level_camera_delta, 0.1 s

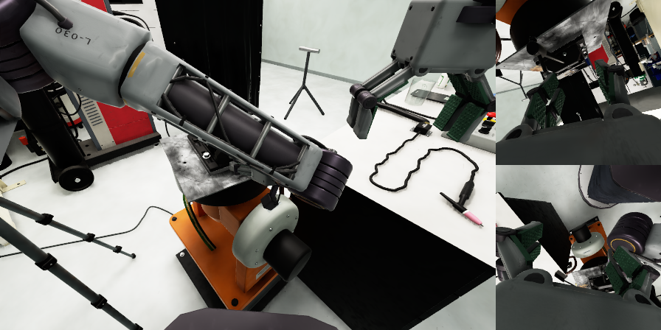R 214 144 260, 0 100 0, -100 0 7, 112. L 1 304 414, -45 42 79, -89 -17 -42, 65. Camera 468, 0 62 79, 100 0 0

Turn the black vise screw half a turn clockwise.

R500500500500500500500 L516521504518499504500
